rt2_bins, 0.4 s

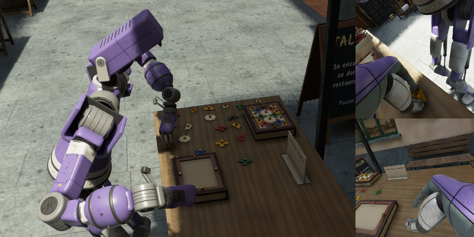R 335 -346 212, -5 71 -71, 100 6 0, 15, tips 15 26 124, 15 68 125, 6 44 74, -10 40 66. L 223 232 21, 0 0 -100, 19 98 0, 13, tips 15 -27 125, 15 -67 125, 6 -43 74, -10 -40 66. Base. Camera 438 -1413 1135, -8 85 -51, 100 4 -9

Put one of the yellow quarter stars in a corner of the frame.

0 128 128 128 128 128 128 217 128 128 128 128 128 128 128 128 128 128 128 128 128 128 128 128 128 128 245 128 123 128 129 134 128 128 128 128 128 128 128 128 128 128
